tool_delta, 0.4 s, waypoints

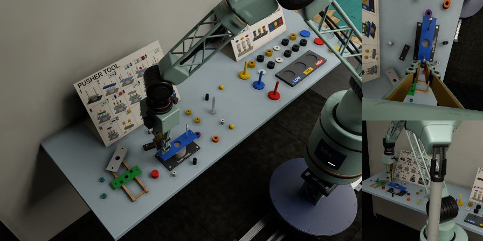R -77 1083 774, -1 100 0, 67 1 -74, 14. Base. Camera 1197, 0 77 64, 100 0 0

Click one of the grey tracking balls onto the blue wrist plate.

R499500504499501500486
